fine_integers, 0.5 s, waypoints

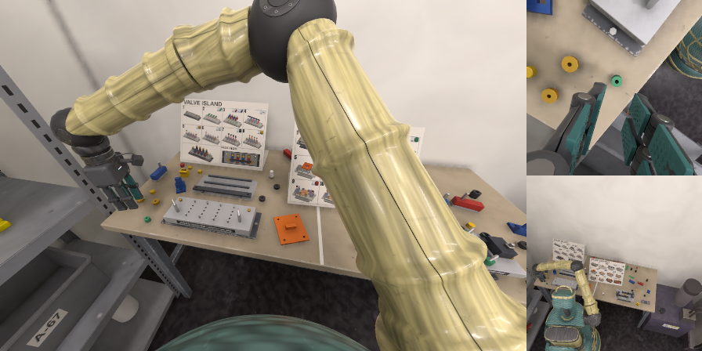R 504 416 107, 0 0 -100, -98 -17 0, 30. Base. Camera 136 1 501, 78 1 -63, 1 -100 0
50438,41564,10702,24038,-20177,-42,2984,0,0,0

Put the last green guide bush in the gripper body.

50350,41971,2292,24073,-20219,-136,2984,3,0,2
